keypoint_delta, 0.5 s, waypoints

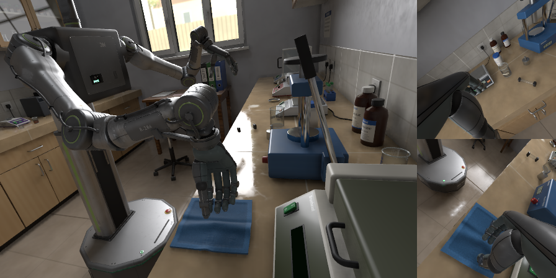R -45 347 427, -8 87 -48, 23 48 85, 33, tips 18 31 148, 25 81 150, 5 81 149, -15 81 145, -33 83 130. L 61 140 1285, 0 100 0, -96 0 29, 114, tips 18 13 147, 25 -124 148, 5 -124 149, -15 -125 145, -33 -123 122. Camera 409, -5 37 93, 99 13 0

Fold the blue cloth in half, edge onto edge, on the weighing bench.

R530476579500524536498506535t500500500i500501500m500500500r500500500l500499500 L500500500501501501501500501
